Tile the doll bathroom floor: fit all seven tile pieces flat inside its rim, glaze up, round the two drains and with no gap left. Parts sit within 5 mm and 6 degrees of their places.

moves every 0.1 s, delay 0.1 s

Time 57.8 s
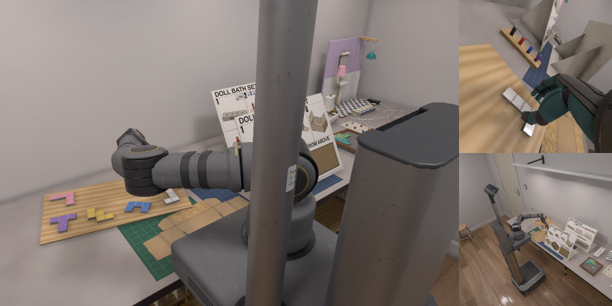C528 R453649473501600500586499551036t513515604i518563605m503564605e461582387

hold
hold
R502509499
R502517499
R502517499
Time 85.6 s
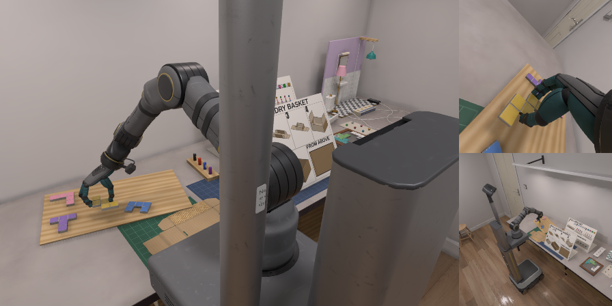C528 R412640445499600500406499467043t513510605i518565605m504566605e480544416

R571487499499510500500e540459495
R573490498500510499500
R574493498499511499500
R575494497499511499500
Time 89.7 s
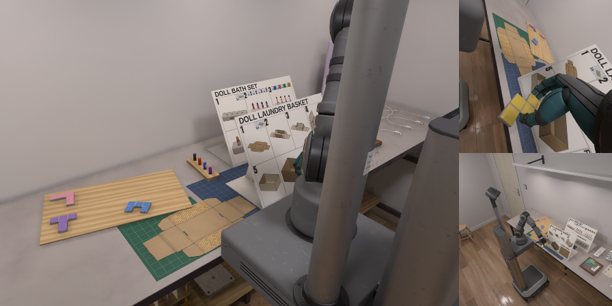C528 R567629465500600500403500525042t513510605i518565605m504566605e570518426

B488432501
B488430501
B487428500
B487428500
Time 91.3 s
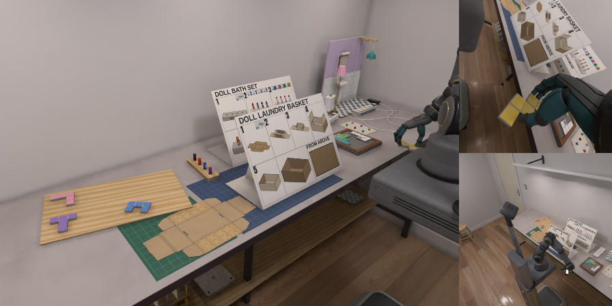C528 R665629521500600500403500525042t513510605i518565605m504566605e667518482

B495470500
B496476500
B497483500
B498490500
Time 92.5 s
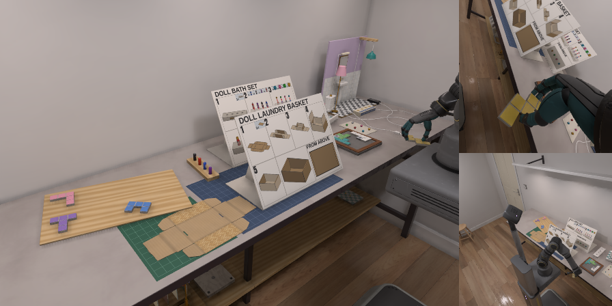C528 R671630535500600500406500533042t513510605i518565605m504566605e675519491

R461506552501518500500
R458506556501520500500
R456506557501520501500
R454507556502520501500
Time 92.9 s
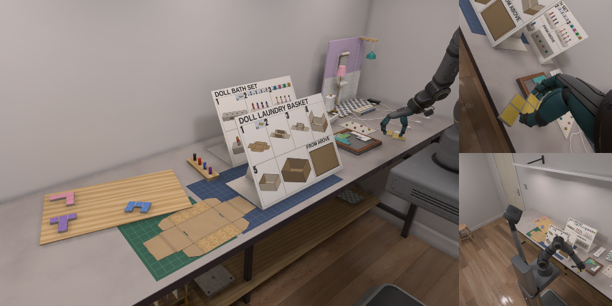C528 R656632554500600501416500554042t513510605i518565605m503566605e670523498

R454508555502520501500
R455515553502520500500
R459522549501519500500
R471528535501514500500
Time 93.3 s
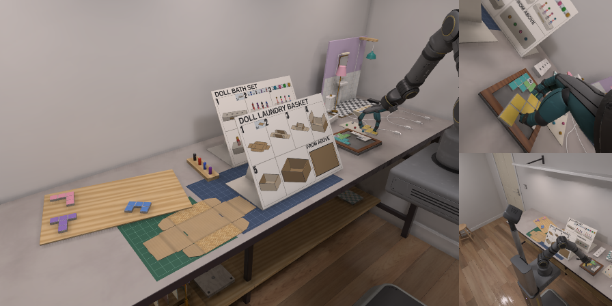C528 R640637573500600502431499573042t513510605i518565605m503566605e663532507

R485528520
R496522508
R501515504
R501508502
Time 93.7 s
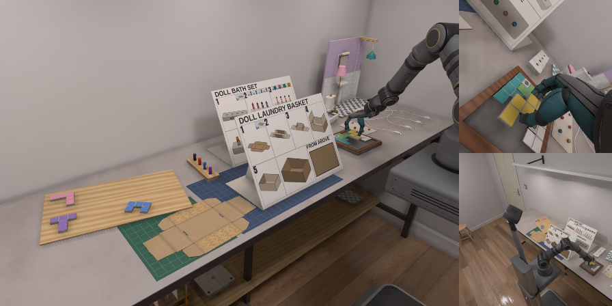C528 R634646580500600502438498579042t513510605i518565605m503566605e662539513

hold
hold
Rt501513498i498491498m501496499
hold
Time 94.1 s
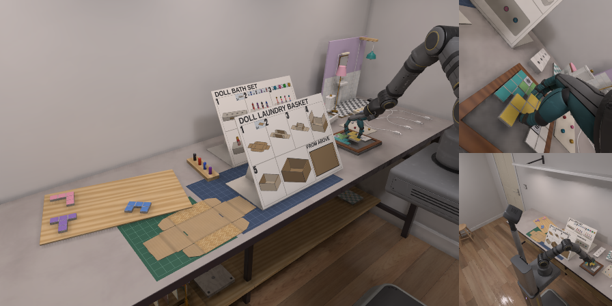C528 R634647580500600502438498579042t513510605i518565605m504566605e662540513

R500500500
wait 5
R501500500
hold
Ri500492499
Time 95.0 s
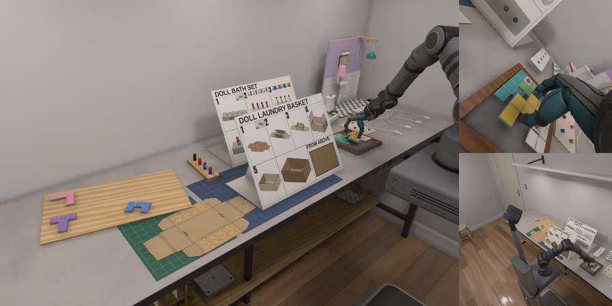C528 R634648580500600502438498579042t513510604i517565605m504565605e663540513

hold
hold
R499500500
R498502500500499500500
R497505500500499499500
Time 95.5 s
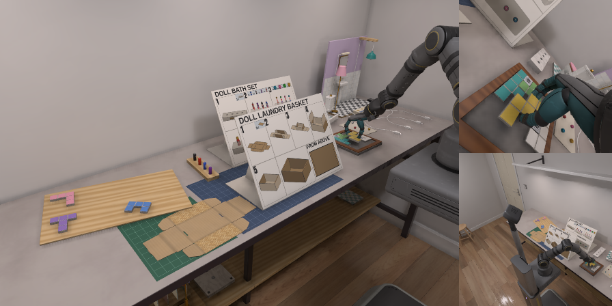C528 R634648580500600502438498579042t513510604i517565605m504565605e662540514

R497506500
R497506500500499499500
R499505500
R500504500
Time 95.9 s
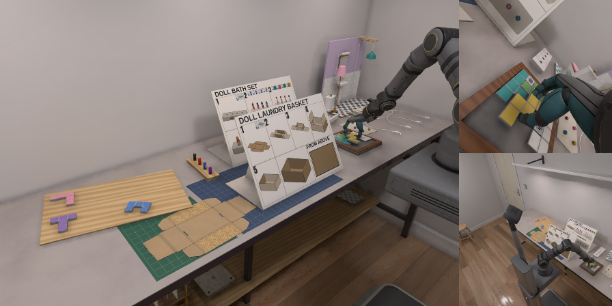C528 R633650580501600502437499578042t513510604i517565605m504565605e662542514

hold
hold
hold
hold
R500499500
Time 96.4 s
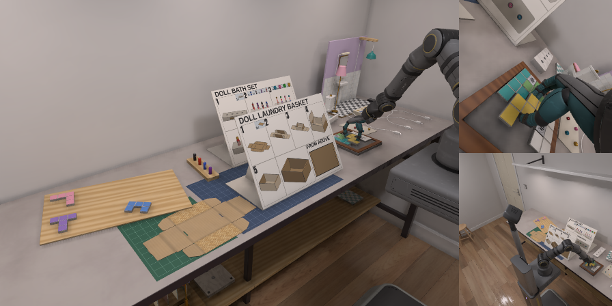C528 R633651580501600503437499578042t513510604i517565605m504565605e662542515

R500499500499500500500t500513498i500492499m500496499
hold
R500500501499500500500
R500501500
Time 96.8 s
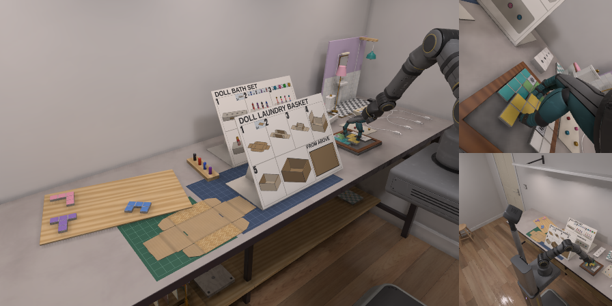C528 R634651580501600502437499578042t512510604i517565605m504565605e662542515

R500502500
hold
hold
R500500500
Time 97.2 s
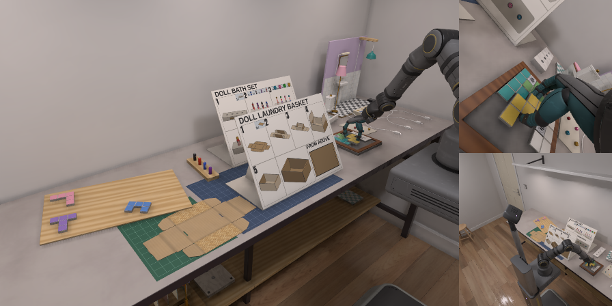C528 R634651580501600502437499578042t512510604i517565605m504566605e662542515

hold
hold
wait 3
R500499500t500507500i500495500m500498500
Rt500501500i500499500m500499500
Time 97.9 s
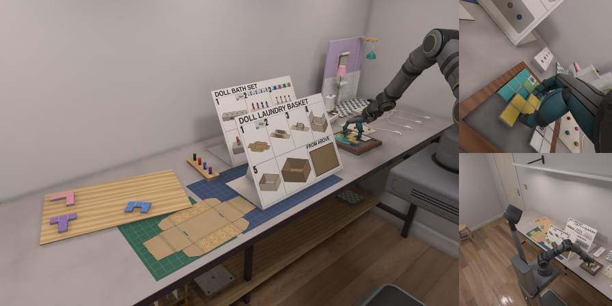C528 R634651580501600501437500578043t512510604i517565605m504566605e662542515

R500498500t500499500i500501500m500501500
R500497500t500499500i500502500m500502500
Rt500498500i500502500m500503500
Rt500498500i500503500m500503500
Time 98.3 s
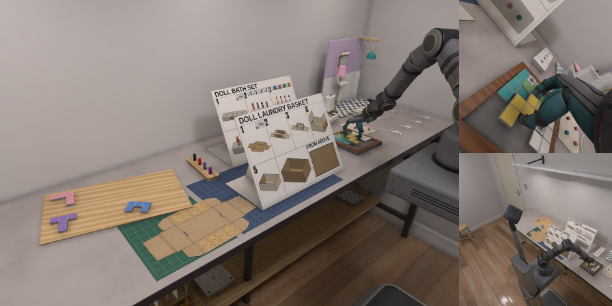C528 R634650580501600501437500578047t512508604i517567605m504568605e662541514

Rt500496500i500506500m500505500
Rt500498500
hold
R501500502501500501500
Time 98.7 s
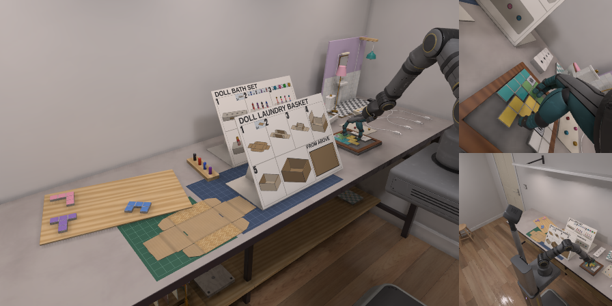C528 R634650580501600501437500578054t512505604i517573605m504572605e662541514

R504499510504500505500
R508498520508500509500
R509499523508500508500m499501500
R506501519
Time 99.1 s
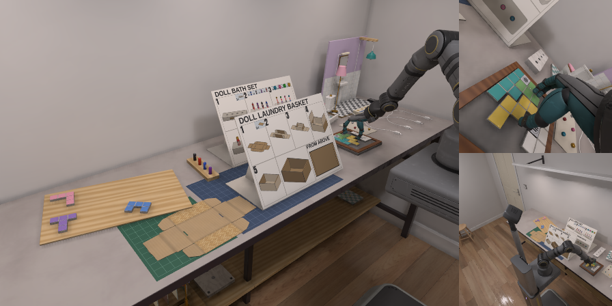C528 R636649586493599508438489577055t512505604i517573605m504573605e666544516

R501503510
R498505503e503506503
R495505497
R493503494
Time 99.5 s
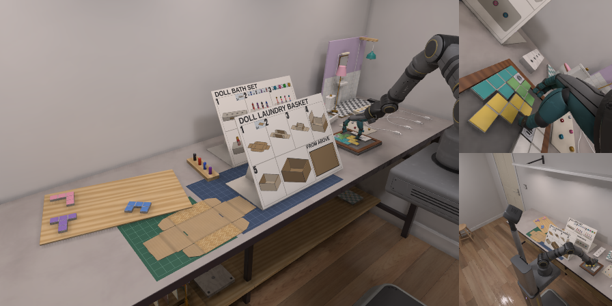C528 R635651588492599510438487577055t512505604i517573605m503573605e666547517

R494500495
hold
R499496500
R501494499
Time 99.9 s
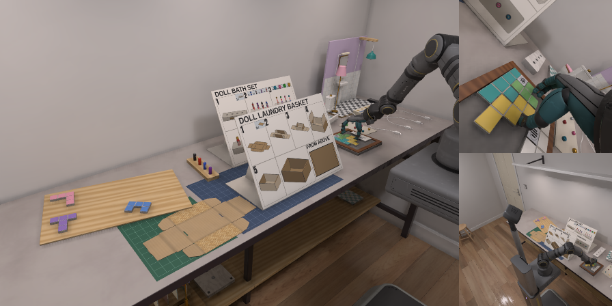C528 R634651587492599510438487577055t512505604i517573605m503573605e666546517

R501494491
R501496482
R501499480
R501500483
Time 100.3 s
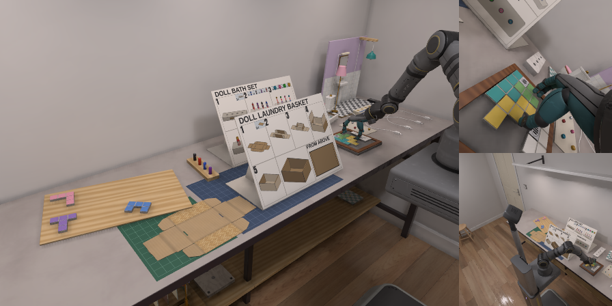C528 R634649582492599510438487577055t512505604i517573605m503573605e666542515

R499504491
R497506498
R496505503
R496502506
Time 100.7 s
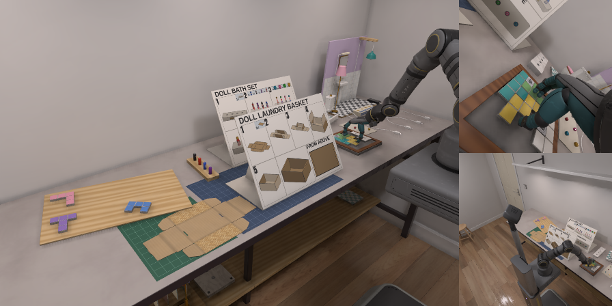C528 R634651580492599510438487577055t512505604i517573605m503573605e664543515

R496500505
hold
R500496500
R504494499t501500500
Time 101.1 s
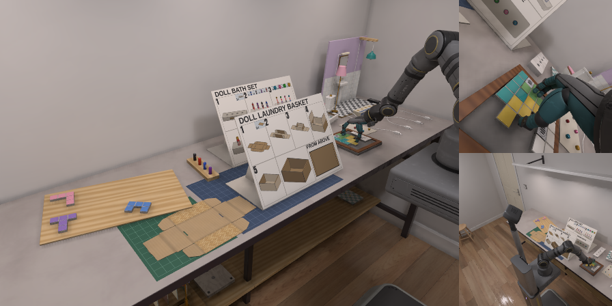C528 R633651581492599510438488577055t512505604i517573605m503573605e664543516

R519494500e514496497
R534498501
R539499502
R532501502
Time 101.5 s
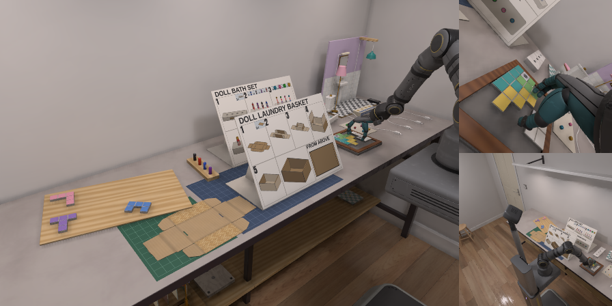C528 R642649582492599510438487577055t513505604i517573605m503573605e670542515

R518503503
R506507503
R500506504
R497503505
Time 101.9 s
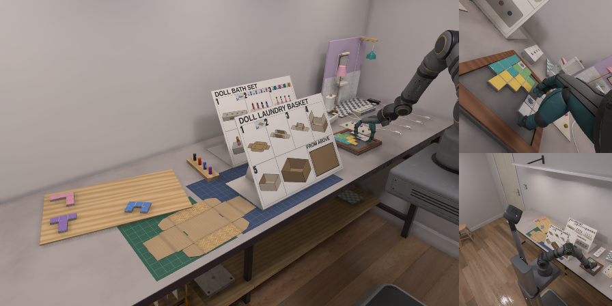C528 R647651583492599510438487577055t513505604i517573605m503573605e672544516

hold
R498499502
R499495501
R500491500
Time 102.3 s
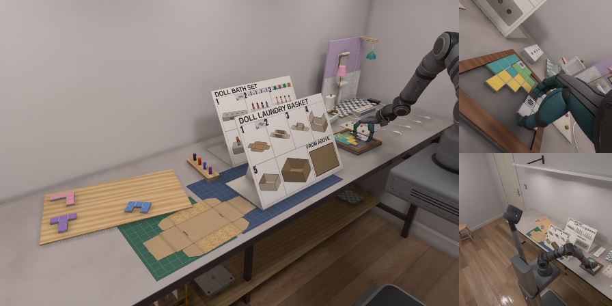C528 R646651584492599510438487577056t513505604i517573605m503573605e671544516

R500488499
R500488499t500498500i500503500m500503500
R500482499t500492500i500509500m500508500
R500474500500498500500t500487500i500514500m500513500
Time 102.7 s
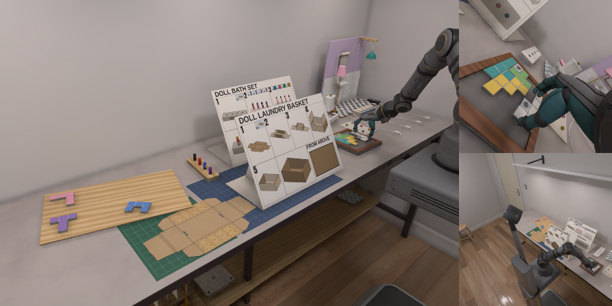C528 R646646584492599510438487577061t513503604i517576606m503576605e671541514

R500463501500495499500t500488499i500509500m500512500
R500454500499492499500t500493499i500506499
R499446499499490498500
R499442496499489498500
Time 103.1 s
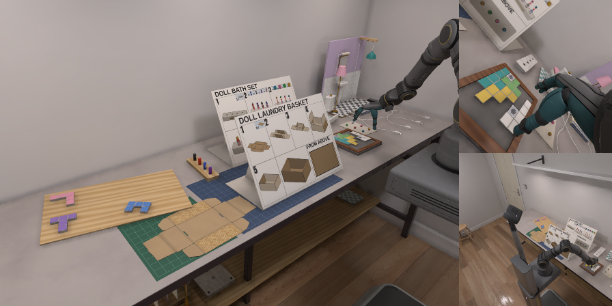C528 R646631584493599509431488572081t513491604i517587605m503588605e669532507

R497442488499488498500
R495446478498488498500
R493452467498488498500
R491458459498488498500
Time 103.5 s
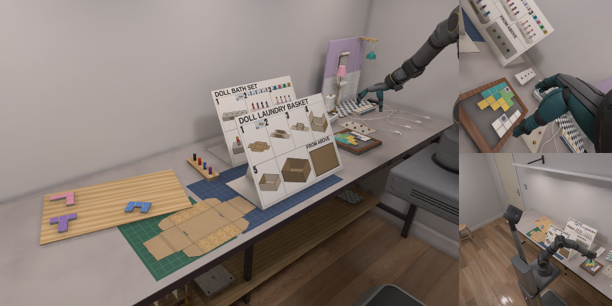C528 R645611577494600507421491561081t513491604i517587605m503588605e666522496

R490465453498488498500
R488470450498488498500
R488472448498488498500
R488472447498488498500
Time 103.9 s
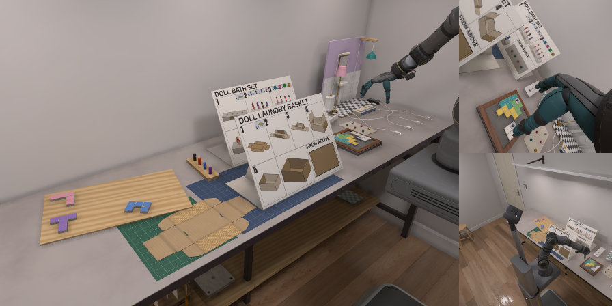C528 R641599559496600505413494549081t513491604i517587605m503588605e666513480

R488473447498488498500
R488475447498488498500
R488475447497488498500
R488474447497488498500
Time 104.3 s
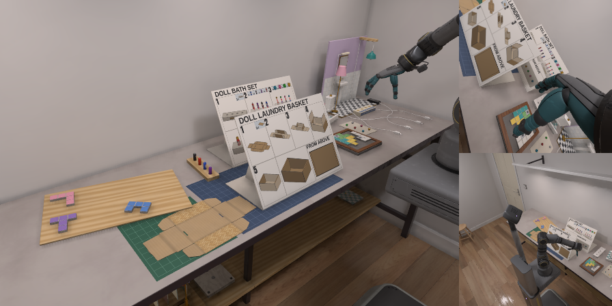C528 R637589539498600503407497536081t513491604i517587605m503588605e667510461

R489476452497489499500
R491480459498490499500
R494488474
hold
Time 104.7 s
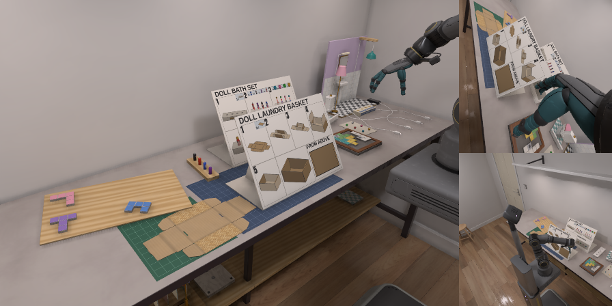C528 R635581524500600501403500525081t513491604i517587605m503588605e668511446

R498499498
R499499501499499500500
hold
R500500501
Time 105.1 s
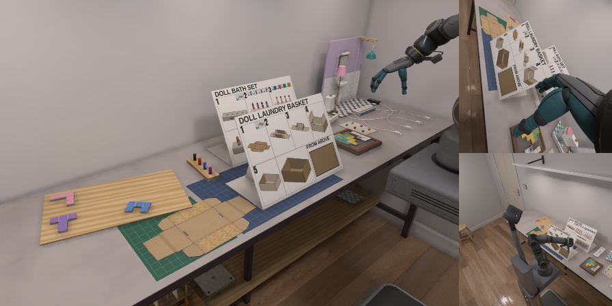C528 R634581523500600500403500524081t513491604i517587605m503588605e668511446

hold
hold
hold
R499500502
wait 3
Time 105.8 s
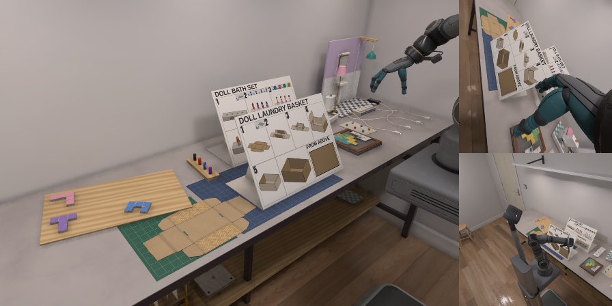C528 R634581523500600500403500524081t513491604i517587605m503588605e668511446

hold
B500501500
B502505500
B504510500
B506516500
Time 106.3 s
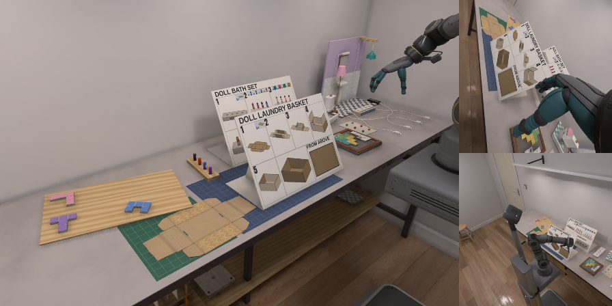C528 R632581523500600500403500524081t513491604i517587605m503588605e666511446

B507521500
B509527500
B511532500
B513536500
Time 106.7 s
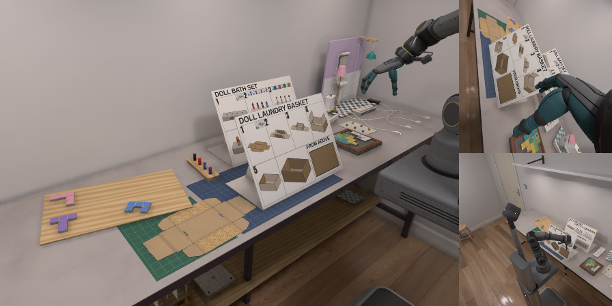C528 R621581518500600500403500524081t513491604i517587605m503588605e655511442

B514541499
B515545499
B517549500
B519553500
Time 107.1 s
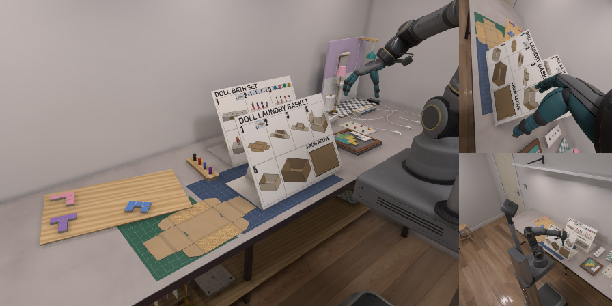C528 R602581511500600500403500524081t513491604i517587605m503588605e636511434

B520557500
B521560499
B521563499
B522565500
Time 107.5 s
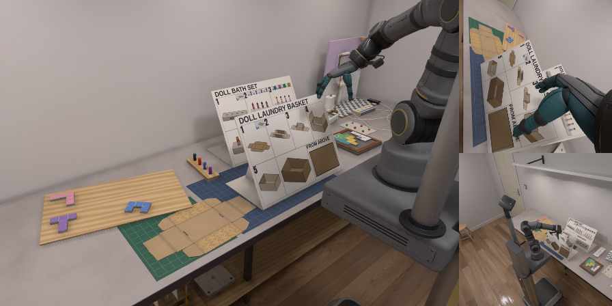C528 R577581502500600500403500524081t513491604i517587605m503588605e611511425

B523567500
B524568499
B524569499
B524570500
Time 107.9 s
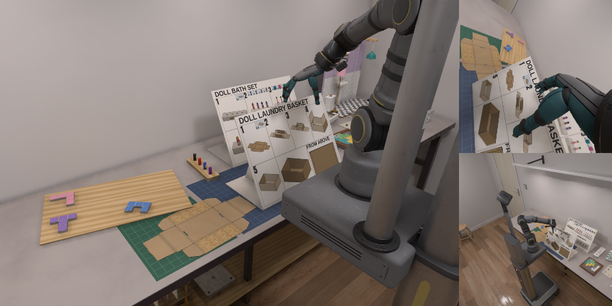C528 R548581491500600500403500524081t513491604i517587605m503588605e581511414

B525571500
B525570500
B524569499
B523568499
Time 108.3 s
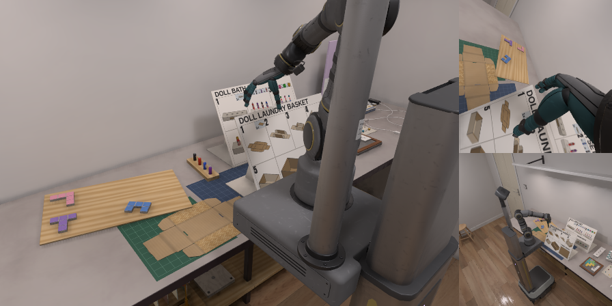C528 R517581480500600500403500524081t513491604i517587605m503588605e551511403

B523567500
B523565500
B522563499
B521560499
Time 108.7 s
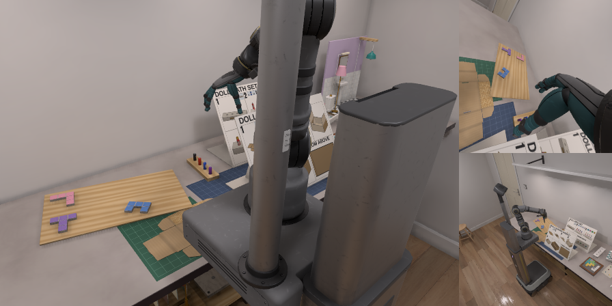C528 R493581471500600500403500524081t513491604i517587605m503588605e530511395

B519557500
B518553500
B517549500
B516545500
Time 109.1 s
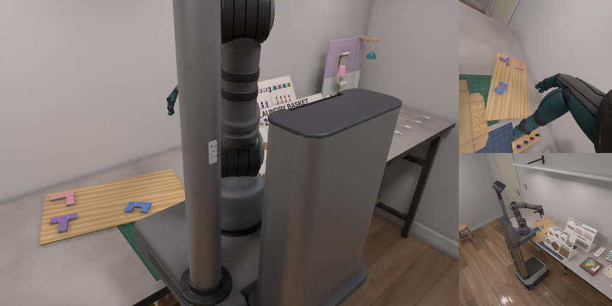C528 R466581461500600500403500524081t513491604i517587605m503588605e500511384

B515541499
B513537499
B511532500
B509527500
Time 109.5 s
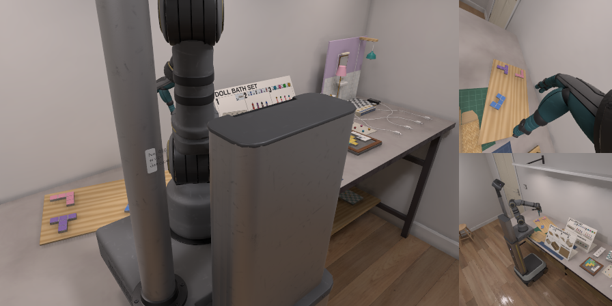C528 R450581455500600500403500524081t513491604i517587605m503588605e484511378

B507521500
B505516500
B504510500
R501500501 B502505500
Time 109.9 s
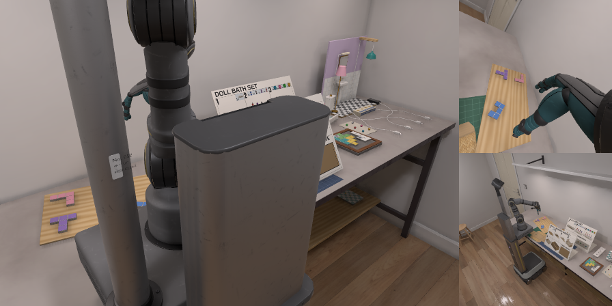C528 R443581452500600500403500524081t513491604i517587605m503588605e476511375

hold
hold
hold
hold
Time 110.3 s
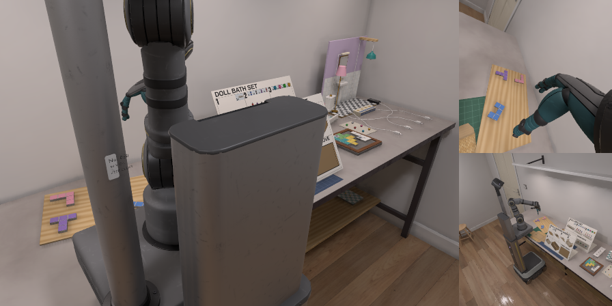C528 R443581452500600500403500524081t513491604i517587605m503588605e476511375

R490504503500498500500
R478509506500496500500
R464515509500493500500
R454519511500491500500
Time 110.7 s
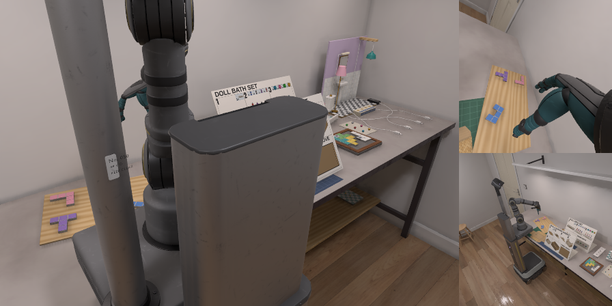C528 R436584453500600500402500520081t513491604i517587605m503588605e475510380

R445522512500489500500
R438525514500488500500
R434527516500488501500
R433528517500488501500
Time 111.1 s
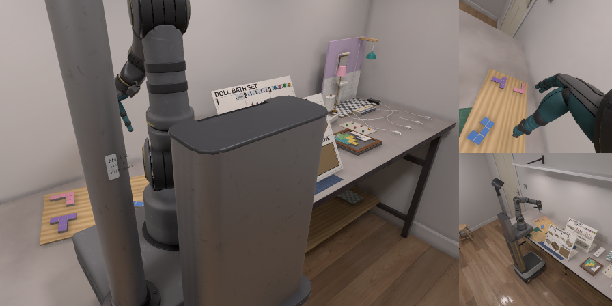C528 R415593458501600499400501506081t513491604i517587605m503588605e470511397

R433528516501488501500
R434527516501488501500
R434527515501488501500
R435529514500487501500
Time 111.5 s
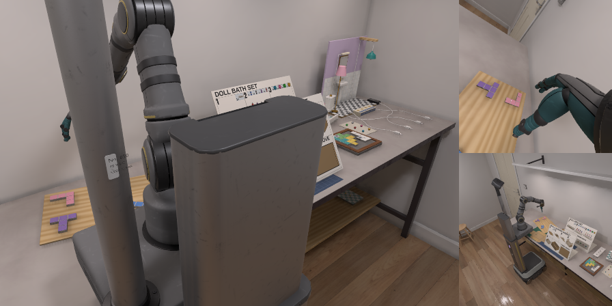C528 R391603463501600499400501490081t513491604i517587605m503588605e459519416

R440535513501487501500
R447542511501487501500
R460552508501488501500
R473561505500488501500
